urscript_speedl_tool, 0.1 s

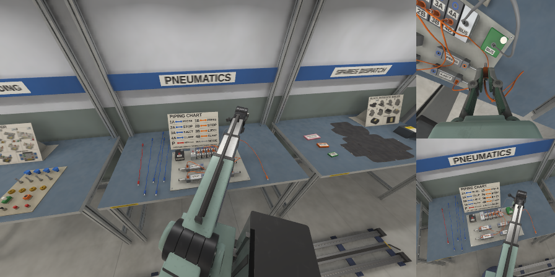R 193 658 770, -5 100 6, 75 0 66, 10. Base. Camera 852, 0 65 76, 100 0 0

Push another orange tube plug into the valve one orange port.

speedl(in_tool([0.159, -0.221, -0.016, -0.07, -0.62, -0.47]), a=5)
rq_move(255)
set_base([0.000, 0.000, 0.00])
